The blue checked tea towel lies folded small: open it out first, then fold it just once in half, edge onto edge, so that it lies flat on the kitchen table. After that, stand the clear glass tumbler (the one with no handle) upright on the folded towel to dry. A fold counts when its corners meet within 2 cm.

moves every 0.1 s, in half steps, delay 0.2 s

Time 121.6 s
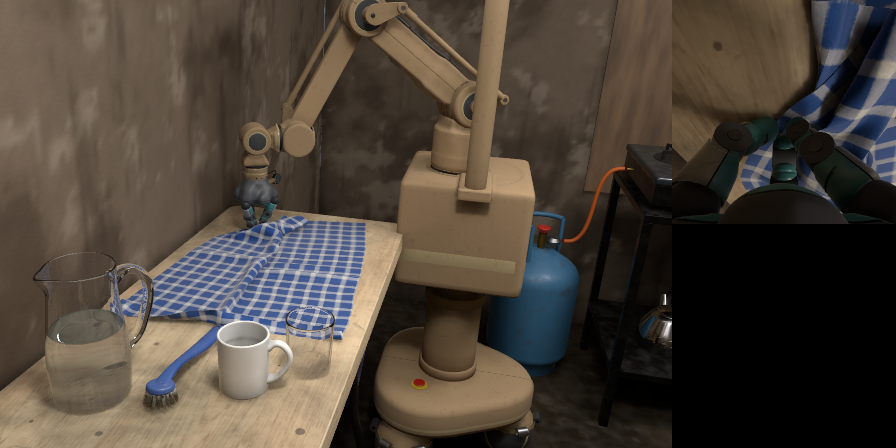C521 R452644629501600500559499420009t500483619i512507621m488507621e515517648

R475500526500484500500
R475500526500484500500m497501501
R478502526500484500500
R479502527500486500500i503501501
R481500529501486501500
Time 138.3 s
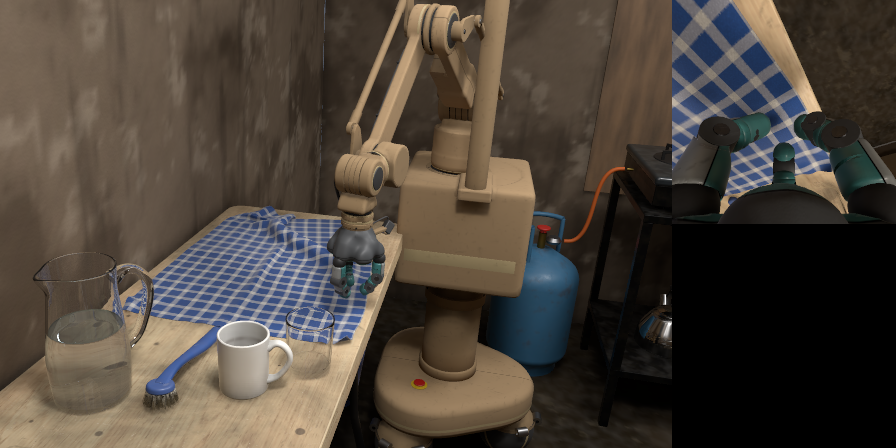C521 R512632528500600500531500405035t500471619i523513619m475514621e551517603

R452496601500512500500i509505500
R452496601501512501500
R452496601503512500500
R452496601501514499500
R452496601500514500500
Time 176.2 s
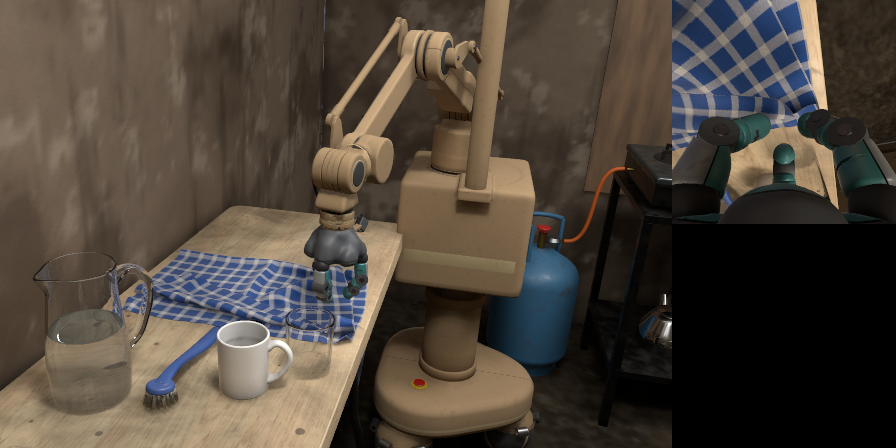C521 R504627506500600499552500414030t500475619i522513620m478513620e549534594

R485492564500530500500
R484494565500530500500
R484494565500530500500
R483494567503532500500
R485494567503530500500
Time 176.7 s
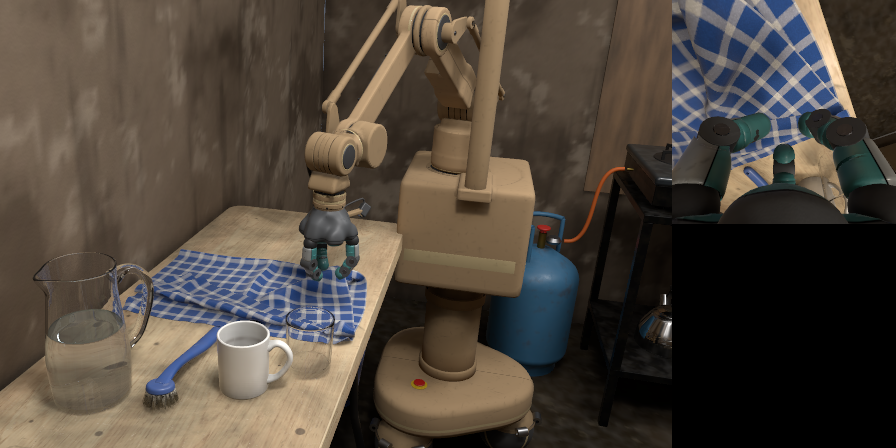C521 R500625522500600499527499404030t500475619i523513620m478513620e547522601

R484494565500530500500
R484494560500528500500
R488496550500522500500
R492498534501516499500
R496498518
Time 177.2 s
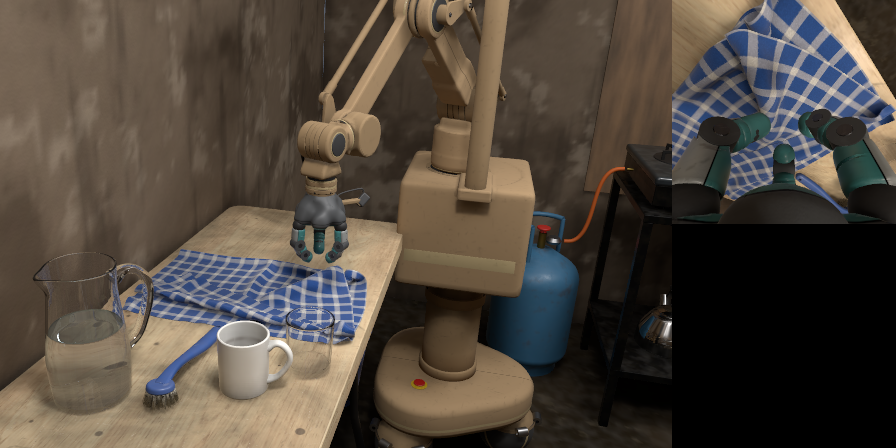C521 R495623539500600499500499400030t500475619i523513620m478513620e546512611

hold
hold
hold
R475516509500506500500
R451532519500510500500
R431544525500512500500
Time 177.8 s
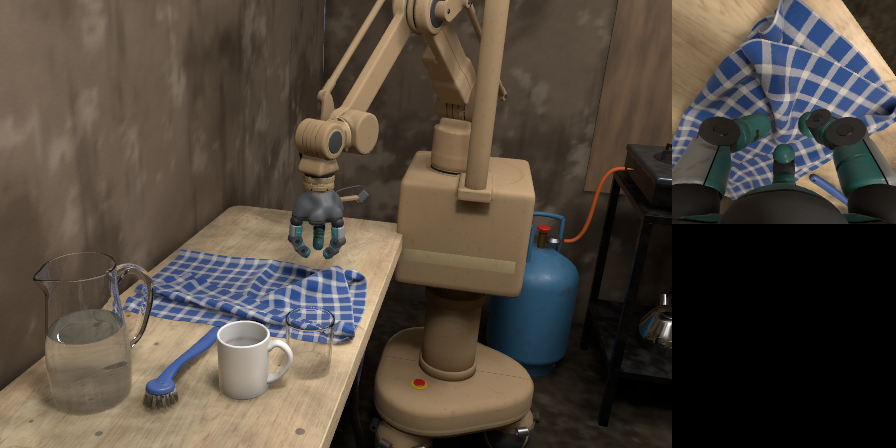C521 R495624541500600500496500400030t500475619i523513620m478513620e545512612

R431548525501512501500
R448550522500510503500
R468550516499506501500
R490548513
R509544508
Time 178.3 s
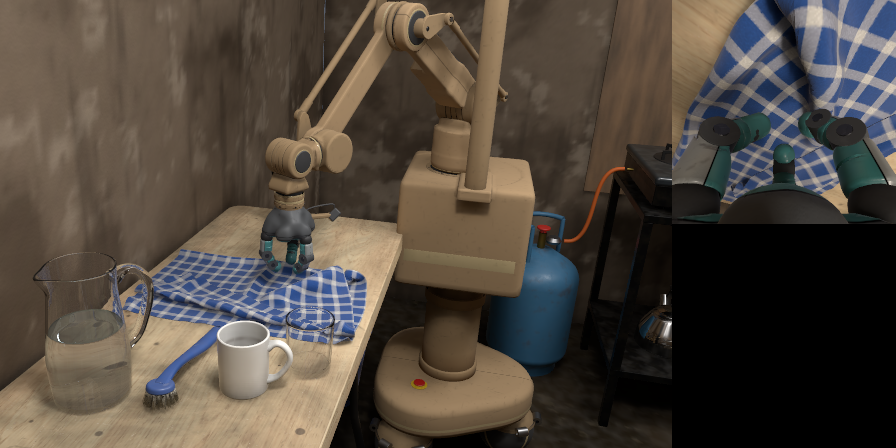C521 R479636547500600500486500401030t500475619i523513620m478513620e536521611

R528528511
R543510513
R548500516
R548498516
R548500519
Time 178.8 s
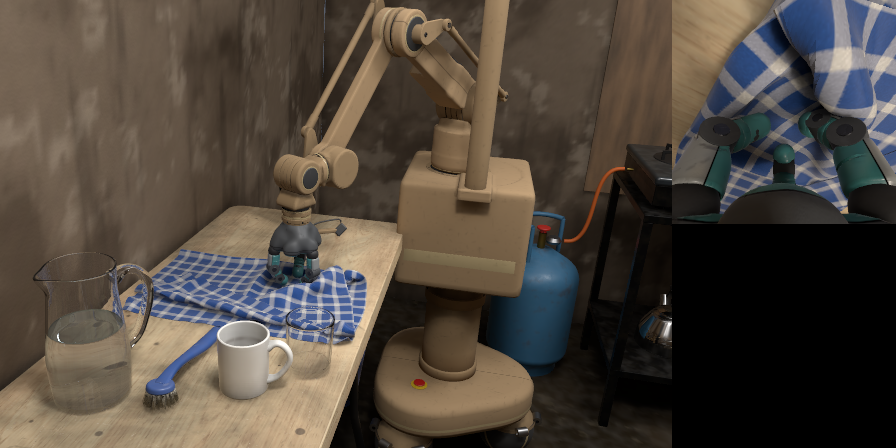C521 R486644551499600499485499401030t500475619i523513620m478513620e536522609

R550500518
R550498518
R548498516
R550498518i499500499
R550500518
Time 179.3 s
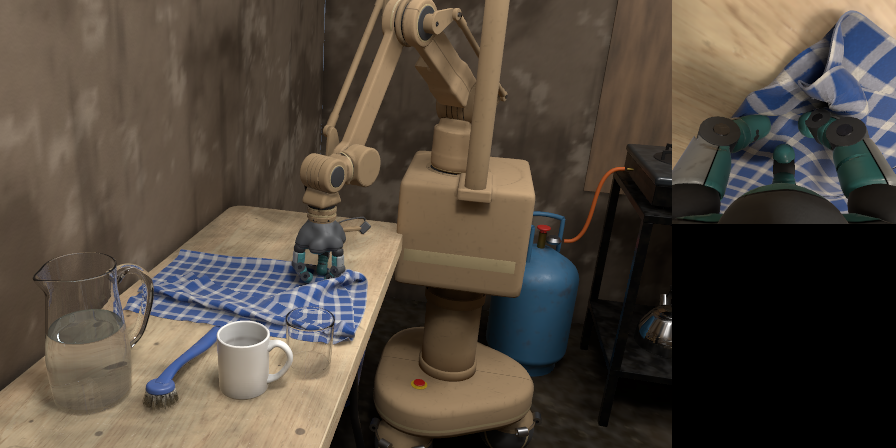C521 R499644555499600499485499401030t500475619i523513620m478513620e541517610

R548500519
R547500518
R548498516
R550498518
R550500518
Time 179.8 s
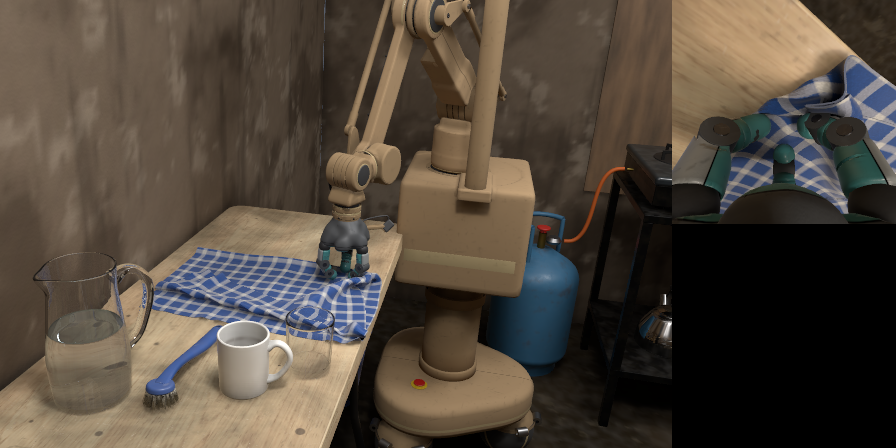C521 R510644559499600499485499401030t500475619i522512619m478513620e545514610

R547498518
R543488516
R533474512
R506458506
R476446502
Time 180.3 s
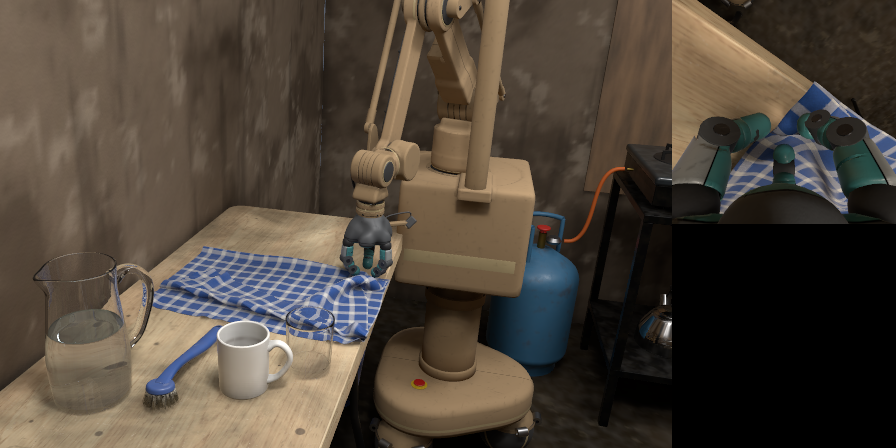C521 R523641564499600500485499401030t500475619i522512619m478513620e551508611

R453440499
R443444498
R448454497
R458464498
R476478499
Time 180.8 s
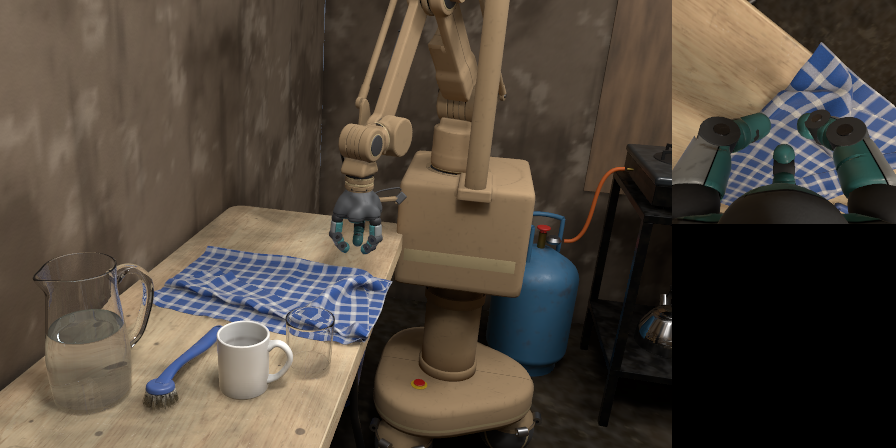C521 R512627564500600500485500401030t500475619i522513619m478513620e552501620

hold
hold
hold
hold
R503504486500490500500t500498500i502501500m499501499
R504506470500478500500t500494500i505503500m496503499
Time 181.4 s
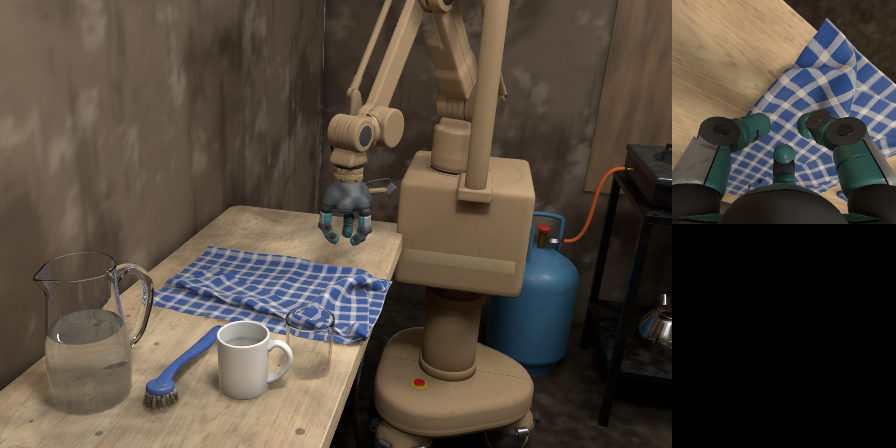C521 R509625563500600500485500401030t500475619i522513619m478513620e551500621

R504508459500470500500t500492501i507504501m493504500
R504510456500468500500t500493500
R506510453500466500500t500496500
R506510453500466500500i502501500
R505510455500466500500
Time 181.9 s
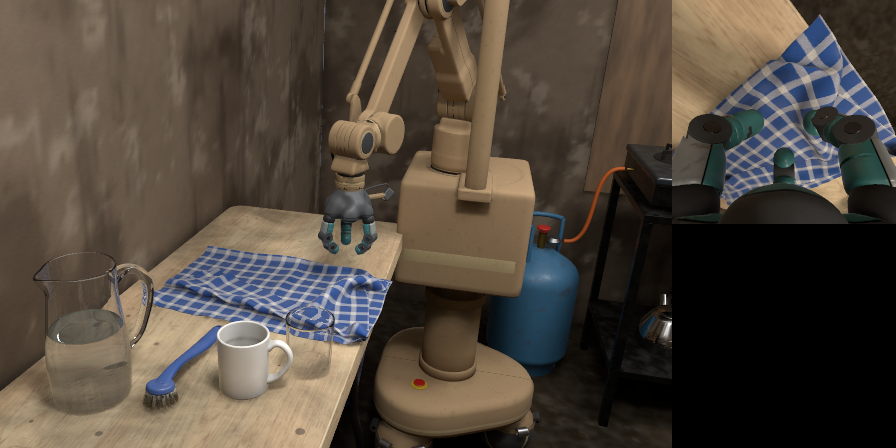C521 R510627555500600500507500400043t500467620i527516620m472516619e551503617

R505510455500466500500
R506510453500466500500
R506510453500466500500
R505510452497466500500
R505510455497466500500
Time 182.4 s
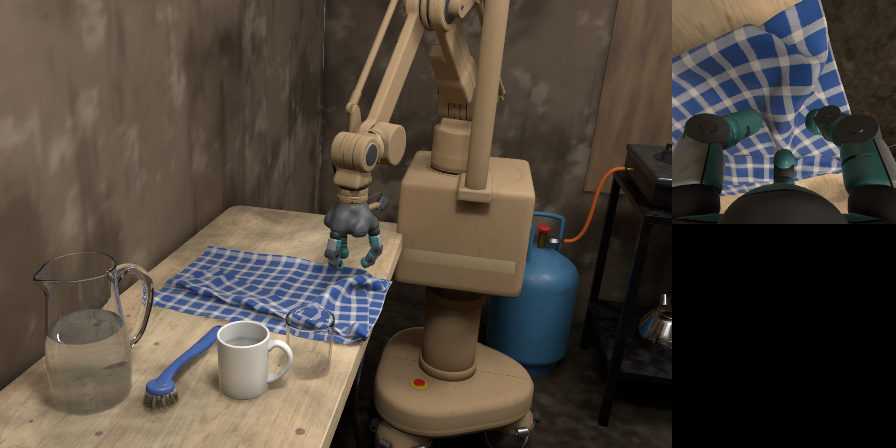C521 R512630541500600501541501409046t500467619i529517620m471517620e551511609

R505510455500466500500
R505510455500466500500
R505510455500468500500
R505510455499468501500
R505516463499470501500
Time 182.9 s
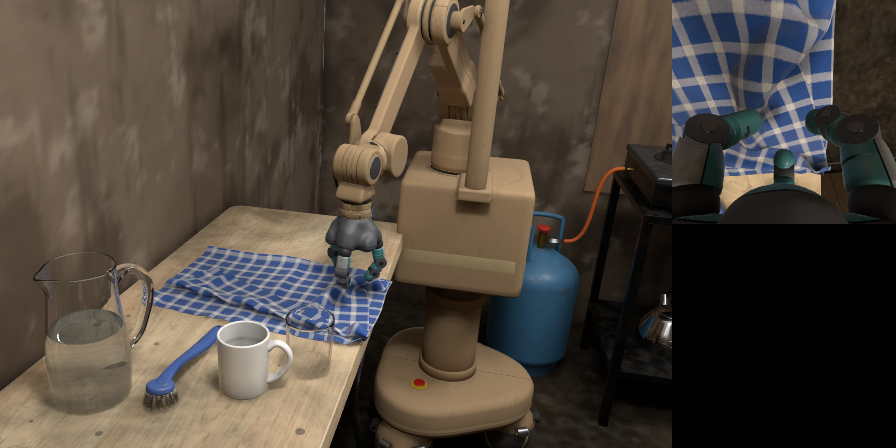C521 R513633530500600500564500423046t500467619i529517620m471517620e551516604

R504522473500476500500
R503534489500488500500
R501542501
R502536521
R503522537
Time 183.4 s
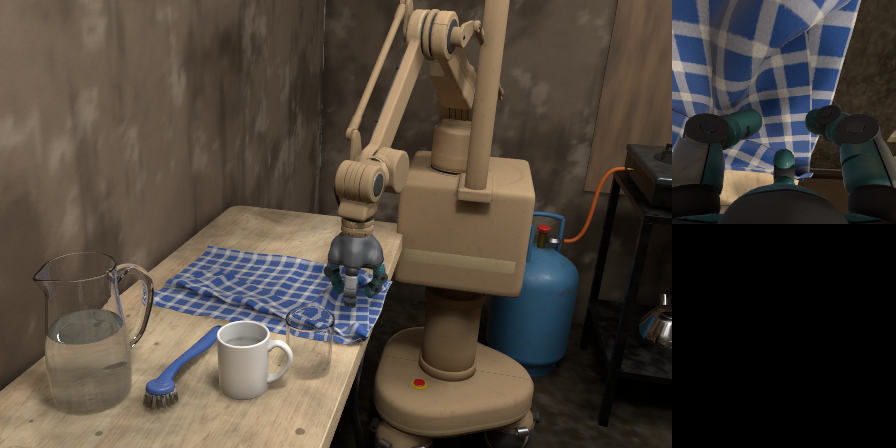C521 R514640523500600500578500438046t500467619i529517620m471517620e551525597

R505508547
R506502551
R505500552
R505498552
R505498552
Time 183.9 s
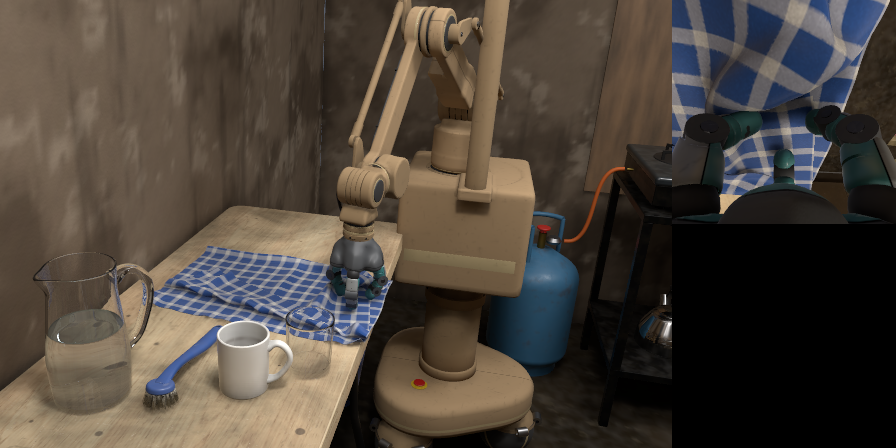C521 R515644535500600500578500437046t500467619i529517620m471517620e550521600

R504498554
R505498552
R506500554
R506500554
R505498552
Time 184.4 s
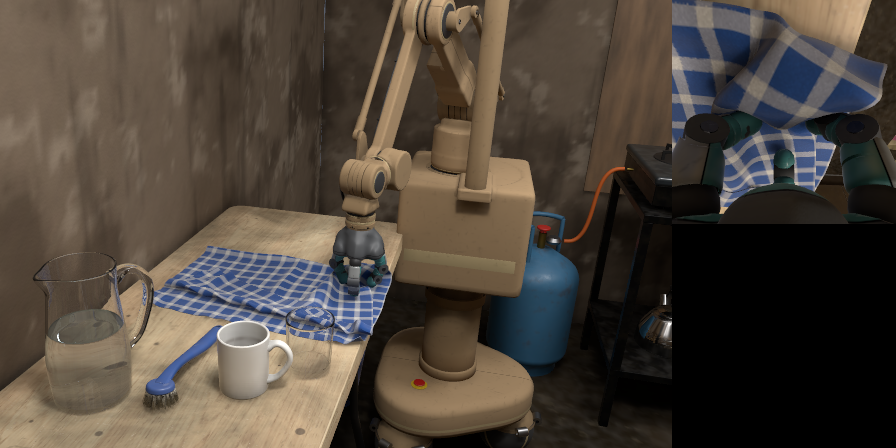C521 R516643548500600500578500437046t500467619i529517620m471517620e549515605

R505498552
R505500552
R505500552
R505498552
R505498552
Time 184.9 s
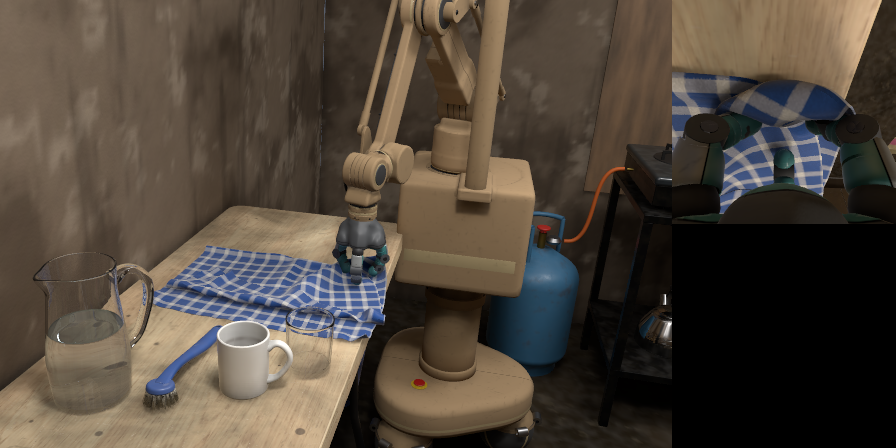C521 R517643562500600500578500437046t500467619i529517620m471517620e548511610

R505500552
R505500552
R504496551
R502484544
R498470531
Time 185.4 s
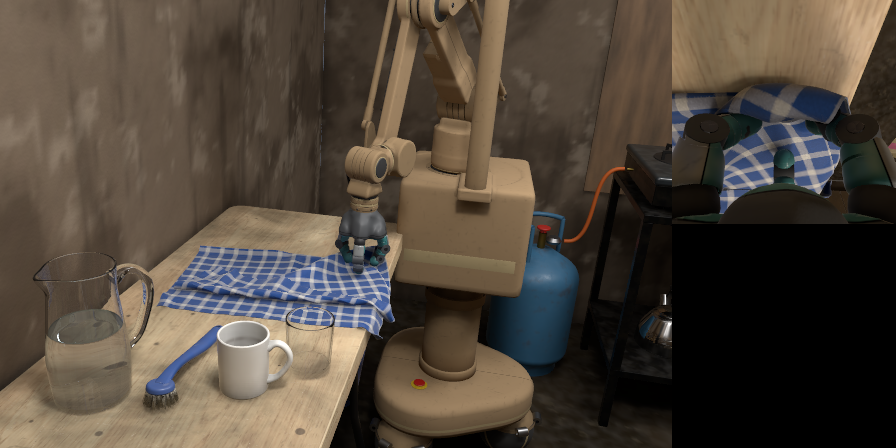C521 R519643574500600500578500437046t500467619i529517620m471517620e547508613

R483456514500508500500
R467448502500518500500
R456444494500524500500
R453448491500526500500
R457456492500524500500
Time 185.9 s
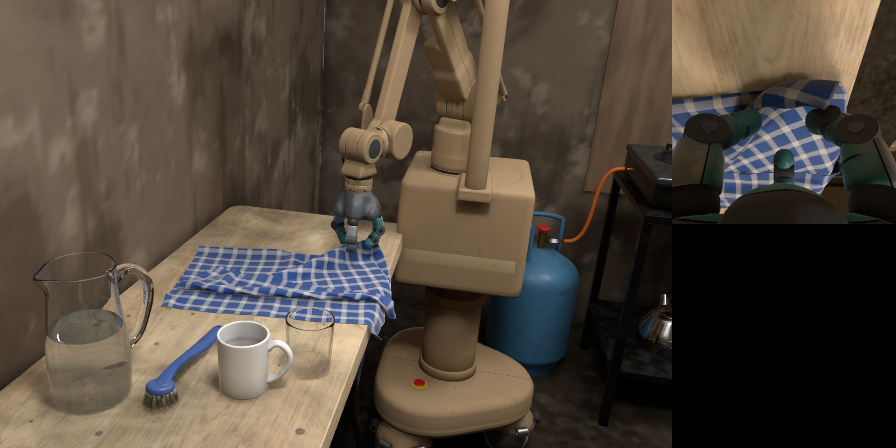C521 R513632579500600500571500430046t500467619i529517620m471517620e549500623

R467466493500518500500
R482480496500510500500
R493492499
hold
hold
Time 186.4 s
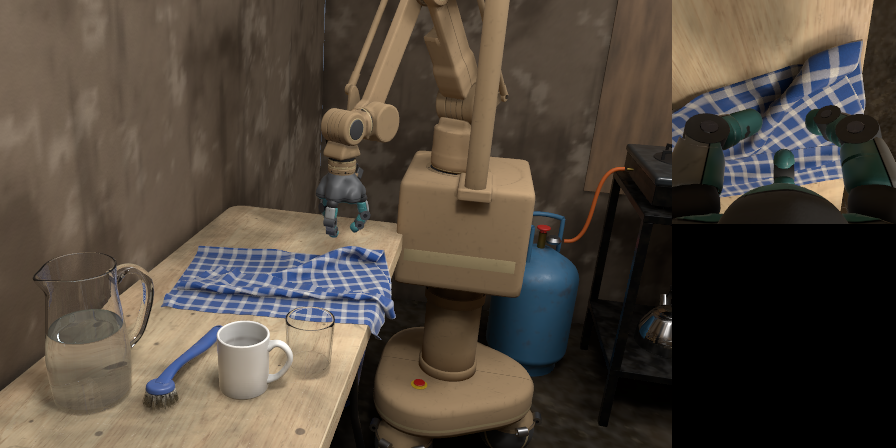C521 R506625578500600500561500421046t500467619i529517620m471517620e550497627

hold
R478506479
R454510455
R440514439
R437514436
R435514435
R433514435
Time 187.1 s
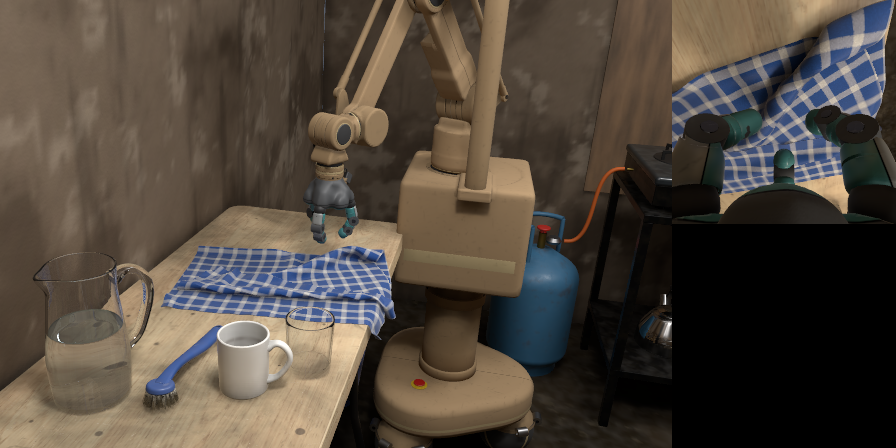C521 R496627568501600500561500421046t500467619i529517620m471517620e544504621

R433514435
R433514435
R434514433
R434514433
R434514436
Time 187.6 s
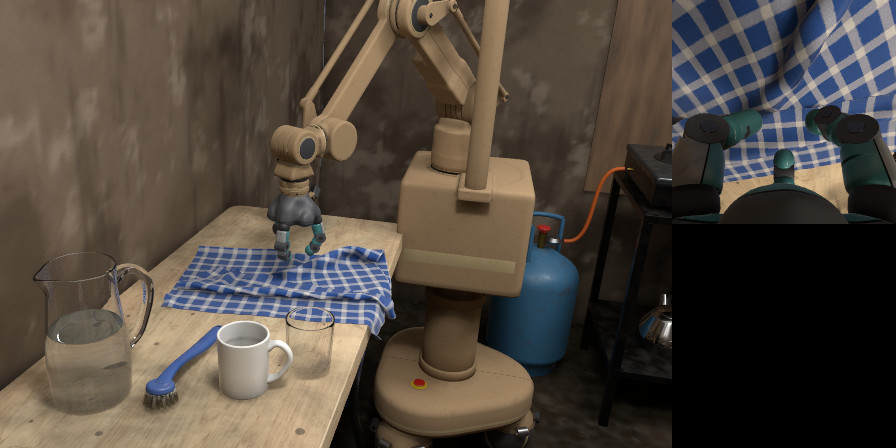C521 R479631551501600501561500421046t500467619i529517620m471517620e535519613

R437516439
R451526453
R468538469
R484544485
R496540496
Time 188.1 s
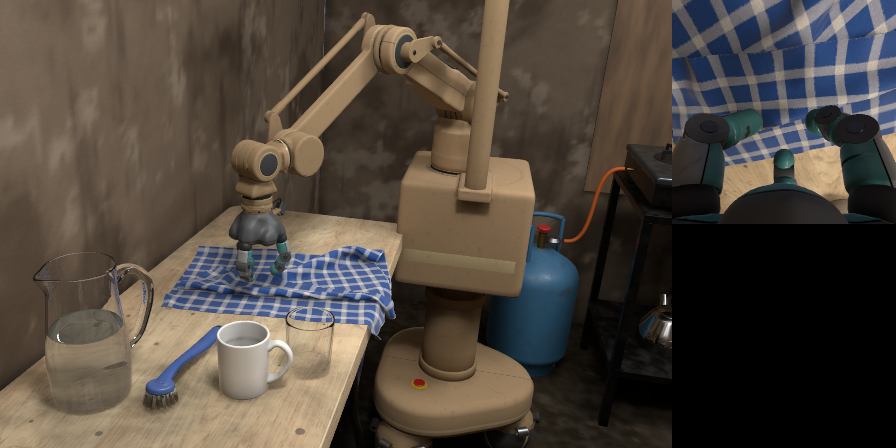C521 R464636536501600501561500421046t500467619i529517620m471517620e528538606

R500524500
hold
hold
hold
R501500501
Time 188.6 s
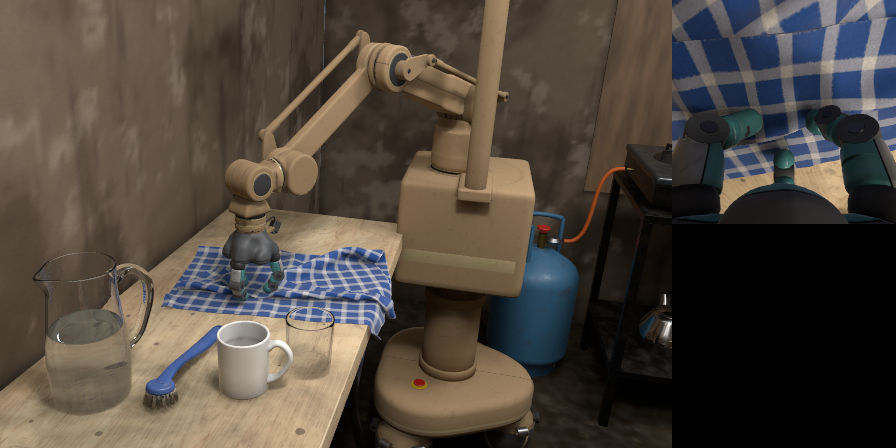C521 R463643535500600500561500421046t500467619i529517620m471517620e527542605

R500504500
R500506500
R500506500
R501504501
R500504500
R500504500
R500506500
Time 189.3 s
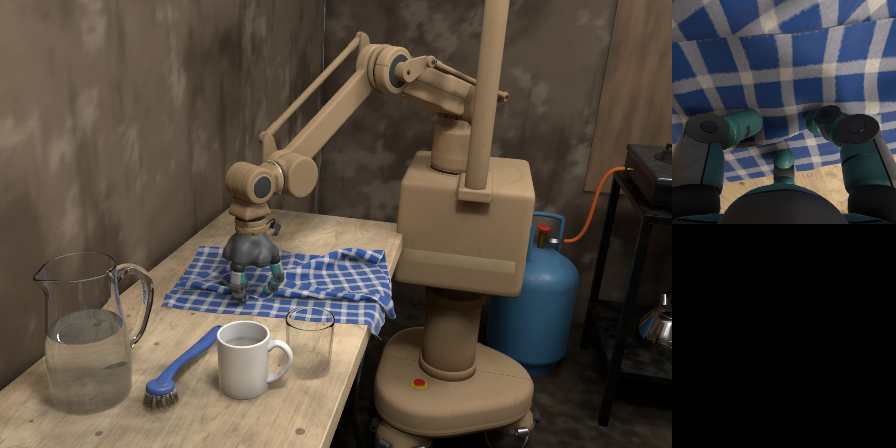C521 R463644535500600500561500421046t500467619i529517620m471517620e527543605

R500508500
R500500500
hold
hold
hold
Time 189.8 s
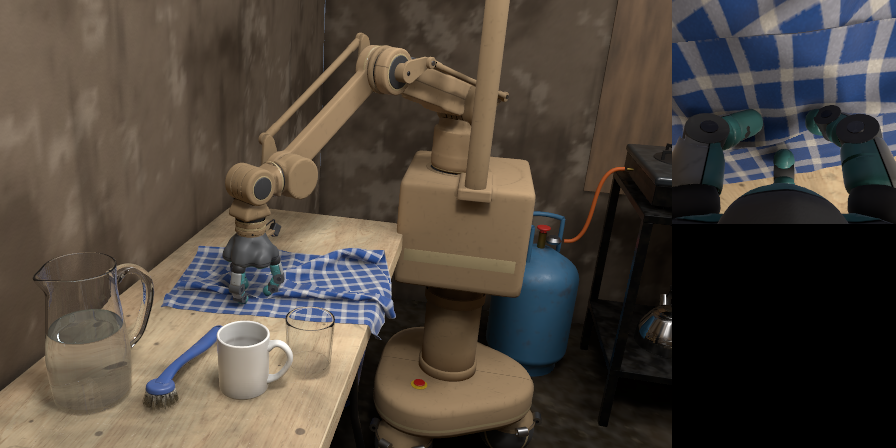C521 R463645535500600500561500421046t500467619i529517619m471517620e527543604

Rt500499501
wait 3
R500502500
R490502504499504501500
R479502507499506501500
R472502512499508499500
R469502512499510499500
R469502512500510500500
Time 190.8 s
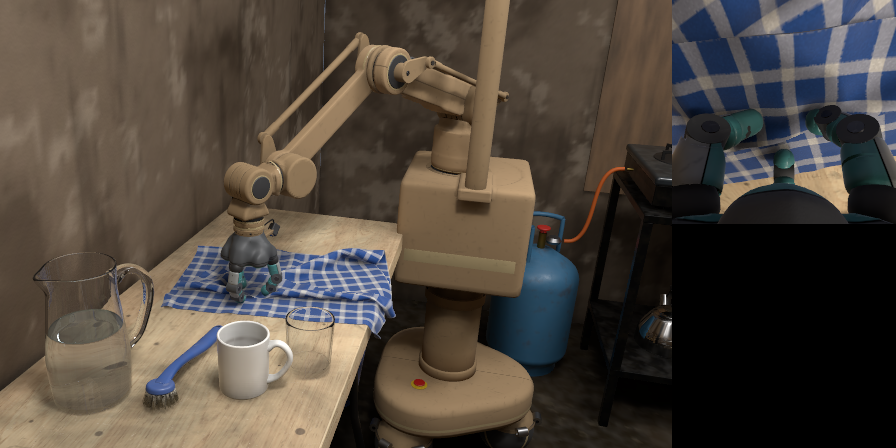C521 R460645536499600500559500419046t500467620i529517620m471517620e526544605

R470502510500510500500
R470502510500508500500t500497501
R470502513499508501500
R472502512499508501500
R472502512500508500500
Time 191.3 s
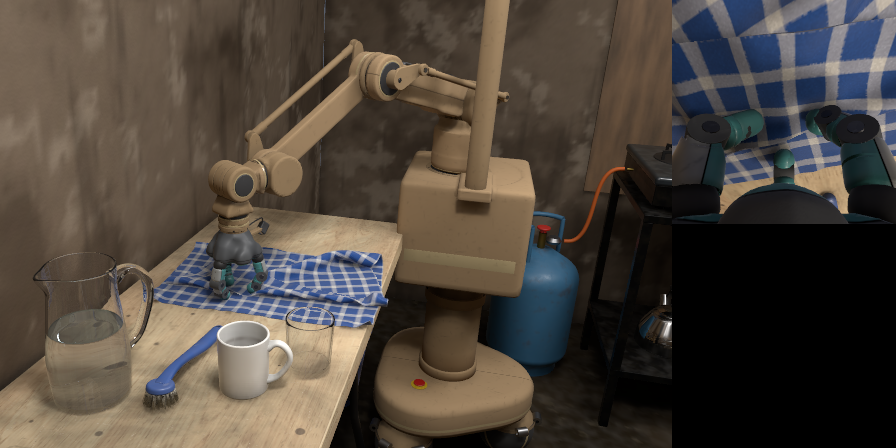C521 R453645538500600500552500415046t500468619i529517620m471517620e523548607

R480504509500506500500
R492502503
Rt500497501i501500500
hold
hold
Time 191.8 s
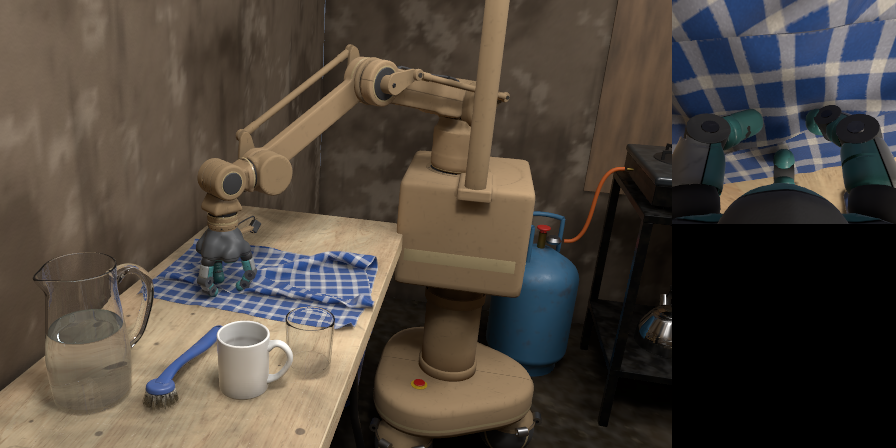C521 R448645541500600500547500412046t500467620i529517620m471517620e521550608

R500486500
R500462500
R500444506499502499500t500499500
R502438513500506500500t500501499
R503440534500514500500t500502499
R505442555500522500500
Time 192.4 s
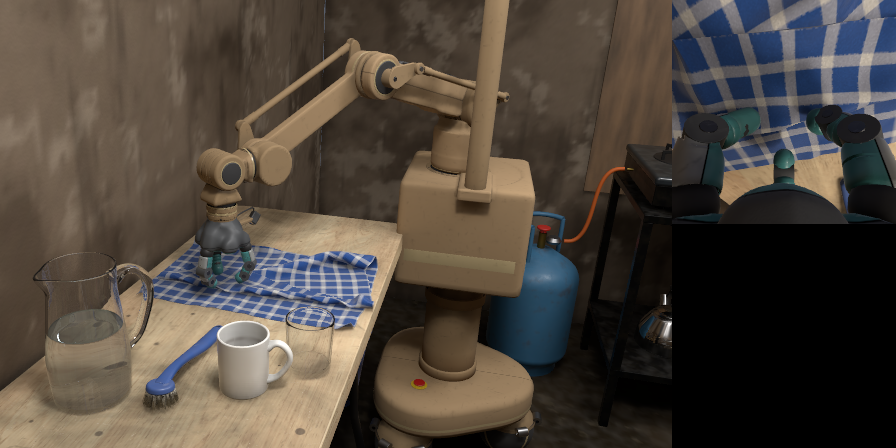C521 R448638541500600500547500412048t500465620i529517619m471517620e521546609

R505450564500524500500
R504460554500520500500i499500500
R503476531500512500500
R502488513
hold
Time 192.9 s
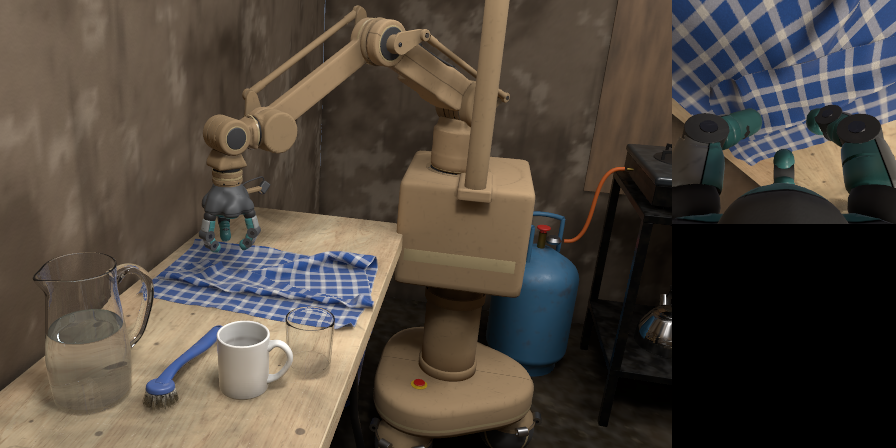C521 R449625553499600499532500405047t500466619i529517619m471517620e524528616

hold
hold
Rt500494502i505503502m495503502
Rt500473504i523513504m477513504
Rt500454499i543525497m458524497
Rt500444486i551529485m449529485
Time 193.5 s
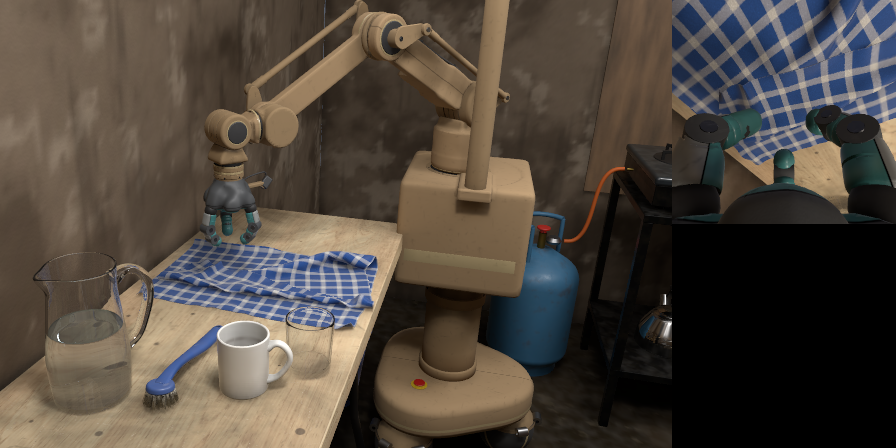C521 R449623554499600500530500405051t500464620i531518620m469518621e524527617

Rt500454479i541524480m459524480
Rt500471481i527516480m473516480
hold
hold
R508512491498500493500t500501501i499499501m499500499
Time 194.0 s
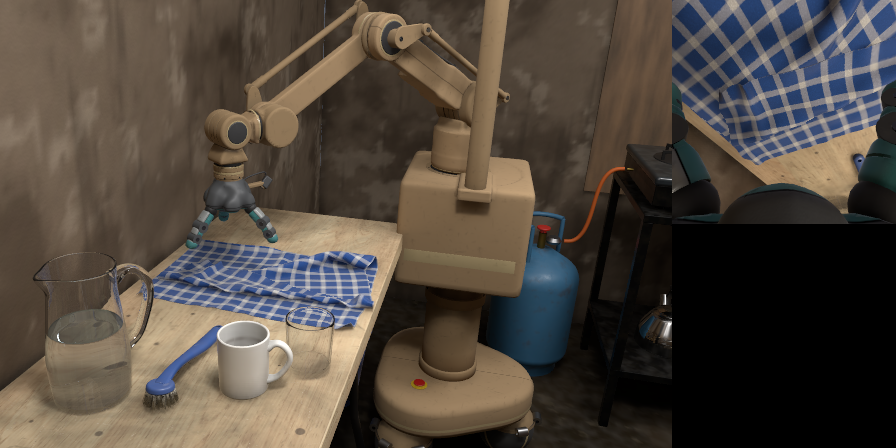C521 R449623554499600500530500405133t500402607i583548609m417548609e524527617

R517526483498500487500t500506506i495497506m504498504
R517532480497500486500t500510509i492495509m507496508
R517526483496500487500t500512509i490494509m509495509
R511514491t500511508i494496506m510494509
R504504496500500497500t500510507m509495508
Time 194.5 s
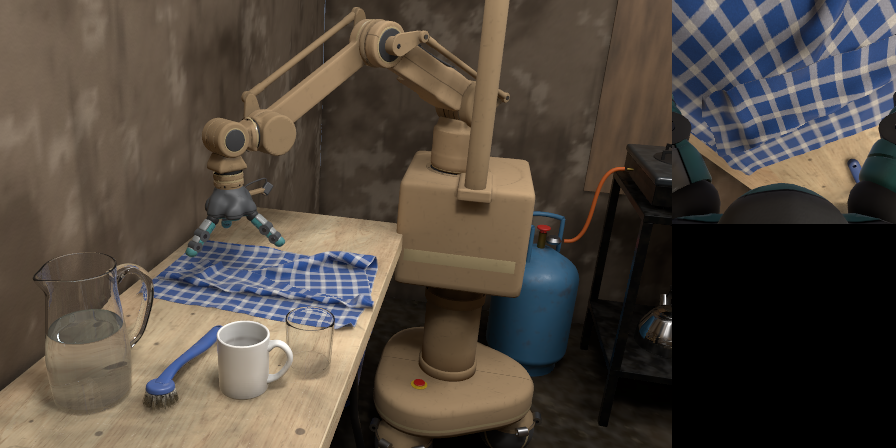C521 R452628551507600498530496405133t500405610i584548608m415549607e523532615

Rt500510506i496498503m509495507
Rt500511504i493496505m510494506
R501502501t500512502i491495506m511494504
R503516497499500496500t500511500i490494505m511494502
R506532491497500492500t500505500i490494504m505497501
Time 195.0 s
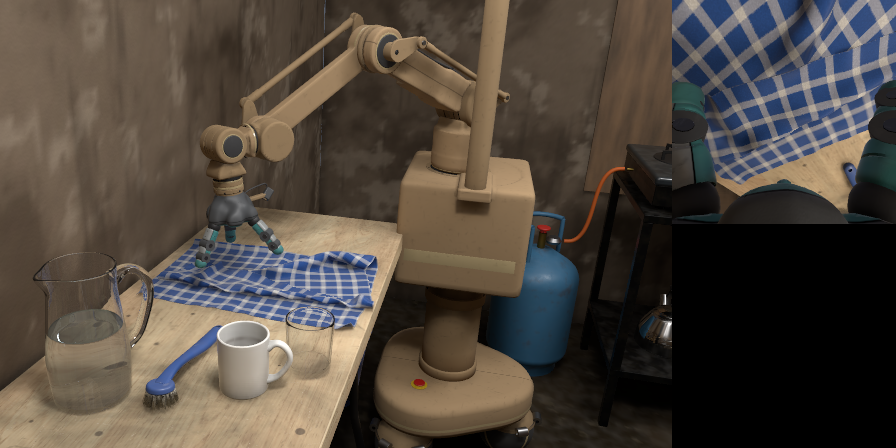C521 R453630550510599498530495405133t500419619i577544614m427542617e522534614

R505538489498500490500t500504500i493496502m504498500
R507532490498500493500i495497500m504498500
R506518494499500496500i496498500
Ri496498500
Rt500501500i499499500
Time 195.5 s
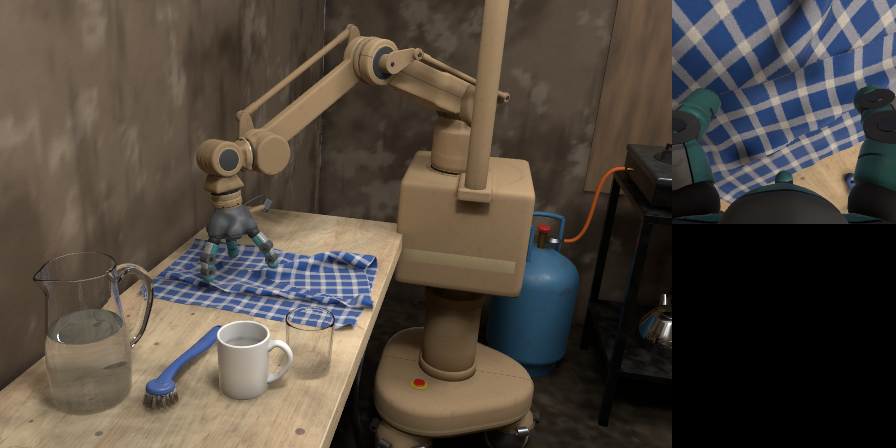C521 R454637548515599496529492405124t500430620i565537620m438536620e520540613

Rt500505501i495497502m506497501
R500502500t500501500i498499500m500500499
R500516500t500499500m499500500
R500528500
R500522500
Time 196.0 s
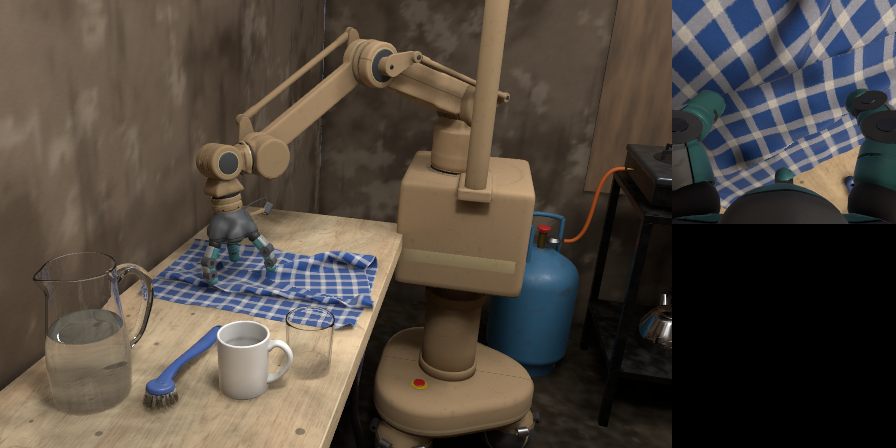C521 R454638548516599496529491405115t500433620i559534621m442534620e520541613

R501508501
hold
hold
hold
R500502500
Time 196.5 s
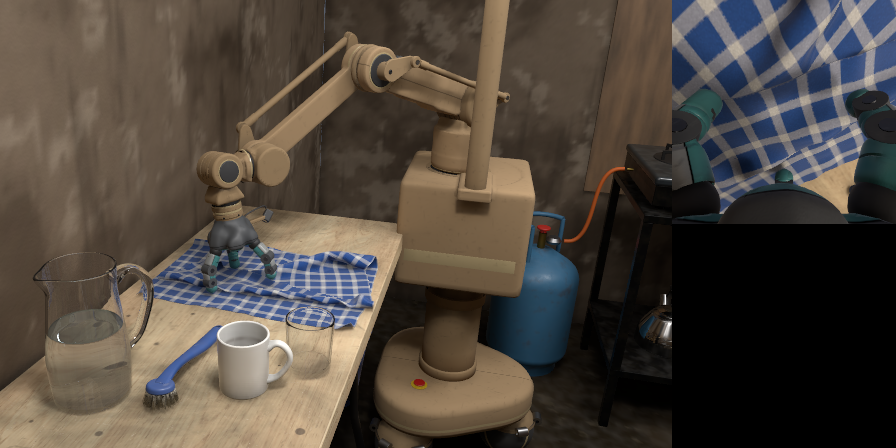C521 R454642548516599496529491405118t500431620i560534620m440535620e519544612

R500504500
R500504500
R500504500
R500504500
R500506500
hold
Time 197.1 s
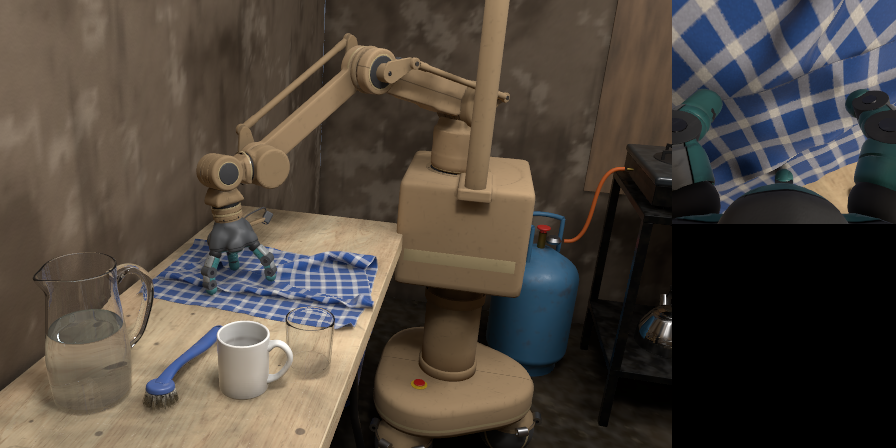C521 R454643548516599496529491405118t500431620i560534620m440535620e519545612

R501506501
R500500500
hold
R500500500
hold
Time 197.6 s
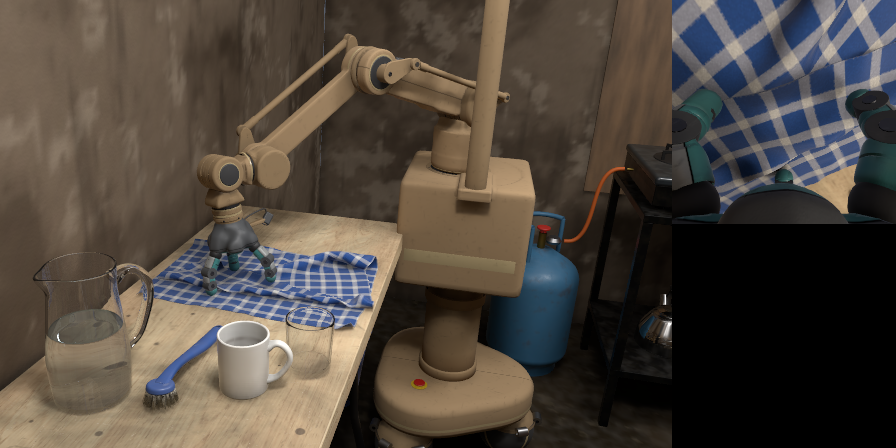C521 R454643548516599496529492405118t500431620i560534620m440535620e519545612

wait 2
R503500503t500495500i504502500m496502500
R504500504t500491499i507504500m494504500
R507502507t500488499i507504500m492504500
R506502508t500486496i510506497m491505497
R506502508t500487494m493504497
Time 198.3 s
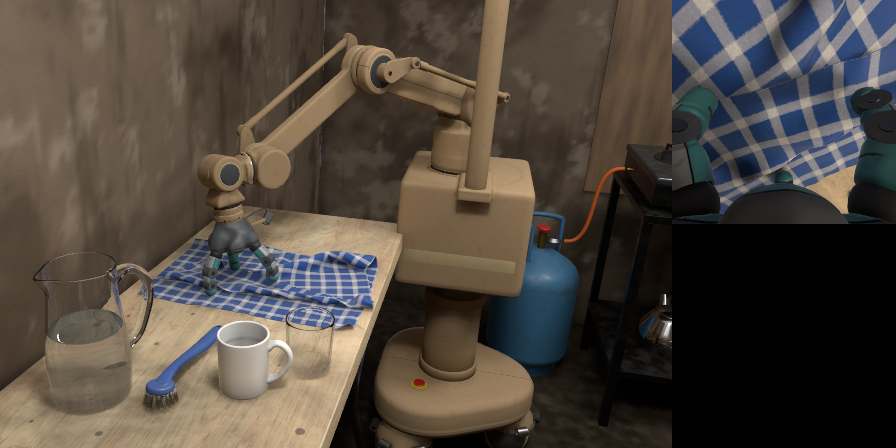C521 R455644548516599496529491405132t500423620i566538620m434538620e519544612

R507502507t500490494
R507500507
R506502506t500502501
R504502504t500505503
Rt500506503
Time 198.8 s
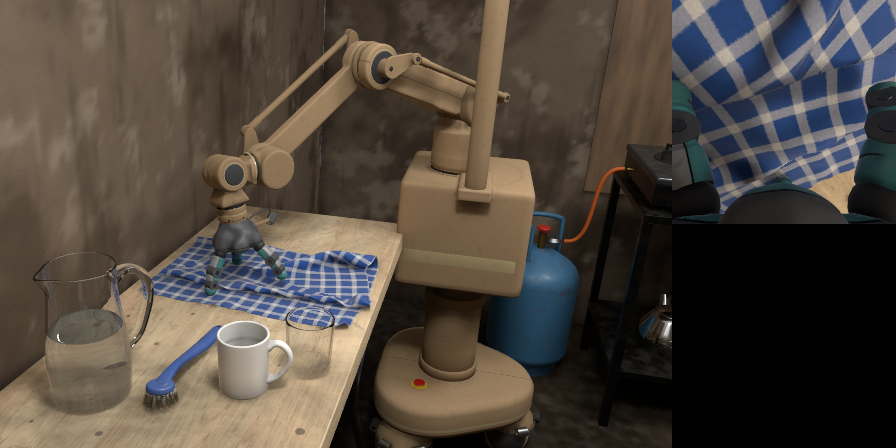C521 R457644550516599496529491405133t500409613i572542617m427542617e520542613

Rt500505503i494497504m506497504
Rt500510505i485491507m515491507
Rt500515507i478487508m522487508
Rt500513506i483490506m518490507
Rt500511505i491495501m512493503
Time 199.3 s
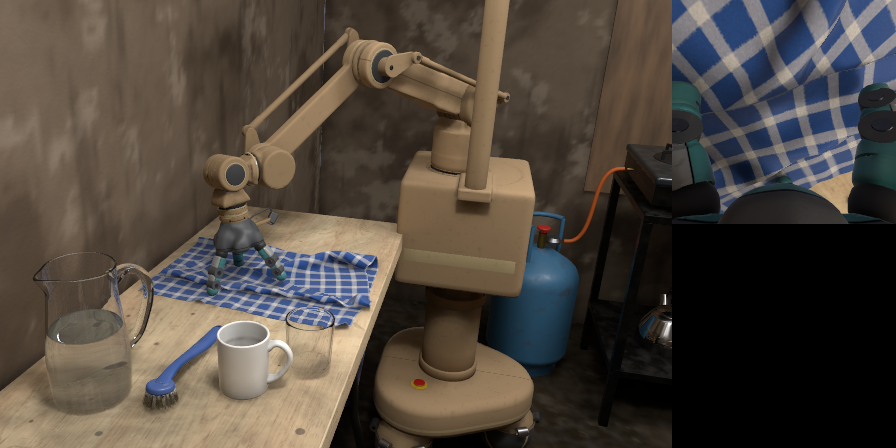C521 R457644551516599496529491405132t500419619i562536623m434538621e520541613

R501508499500500497500t500505502i500500499m505497501
R501508499t500501501i505503498m501500500
Ri508504497m498501499
Rt500499500i507504498m497501499
Rt500498499i507504497m496502498
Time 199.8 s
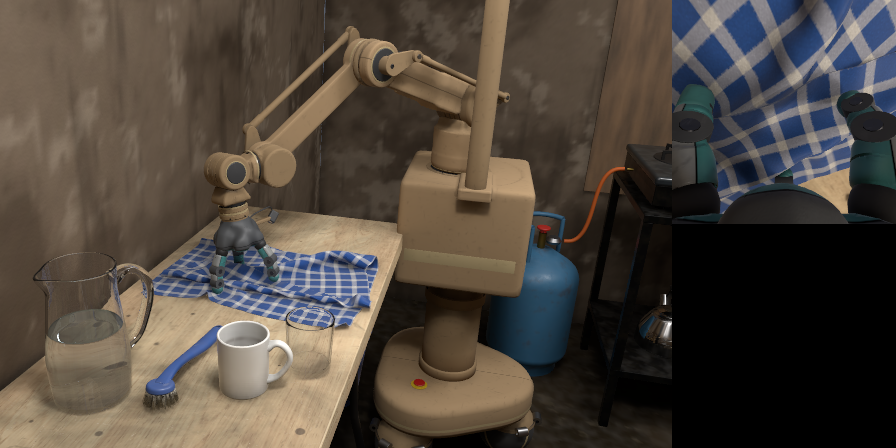C521 R457643551515599496529492405120t500424622i556532624m440535623e520541613

R500508500501500496500
Ri504502498m497502498
Rt500499499
Ri502501499
hold
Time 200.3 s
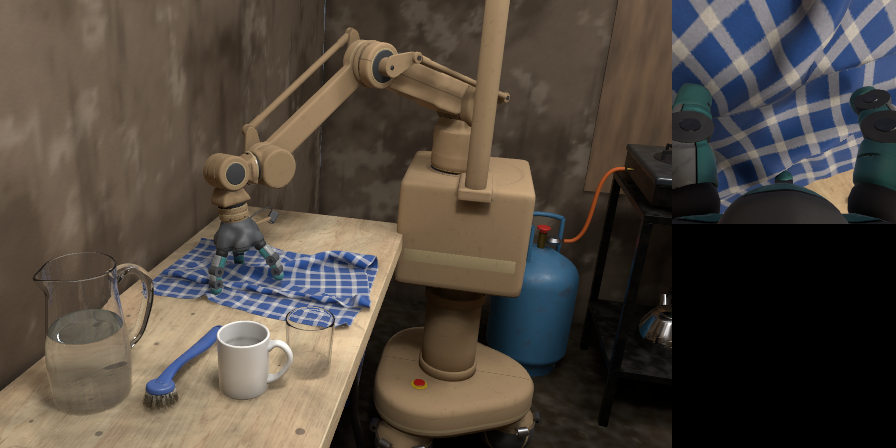C521 R457644550516599497529492405131t500421620i564537620m435538620e520542612

hold
R501506501t500498499i503502499m497501499
R504508504t500489493i512507494m489507494
R506510506t500480486i521512486m480512486
R506510506t500479484i521512484m480512484
R506508506501502499500t500485487m483510484
R507506507t500493493m491505491
